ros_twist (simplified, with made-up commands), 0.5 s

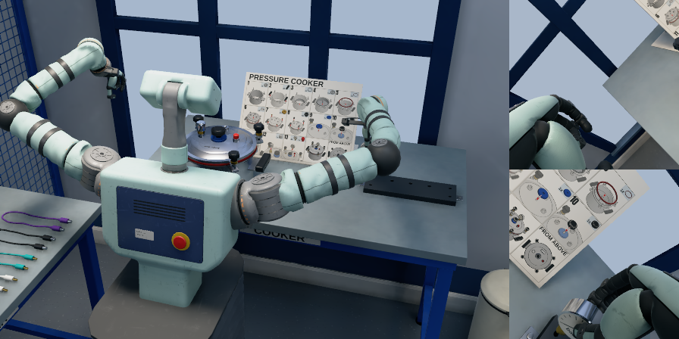R 623 -417 999, 0 -1 -100, 100 0 0, 15, tips 13 25 104, 18 52 105, 3 52 105. L 475 377 1142, 0 -1 -100, -100 0 0, 25, tips 13 -14 91, 13 -65 92, 6 -37 63. Base. Camera -1067 -563 1924, 82 25 -52, 29 -96 -1

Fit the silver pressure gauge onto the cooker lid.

right_twist: {linear: {x: -0.029, y: 0.210, z: 0.112}, angular: {x: 0.00, y: 0.00, z: 0.00}}
right_gripper: {position: 0.000}
right_thumb: {thumb_x: 0.000, thumb_y: 0.000, thumb_z: 0.000}
right_index: {index_x: 0.000, index_y: 0.000, index_z: 0.000}
right_middle: {middle_x: 0.000, middle_y: 0.000, middle_z: 0.000}
left_twist: {linear: {x: 0.000, y: 0.001, z: 0.000}, angular: {x: 0.00, y: 0.00, z: 0.00}}
left_gripper: {position: 0.025}
left_thumb: {thumb_x: 0.000, thumb_y: 0.000, thumb_z: 0.000}
left_index: {index_x: 0.000, index_y: 0.000, index_z: 0.000}
left_middle: {middle_x: 0.000, middle_y: 0.000, middle_z: 0.000}
cmd_vel: {linear: {x: 0.000, y: 0.000}, angular: {z: 0.000}}
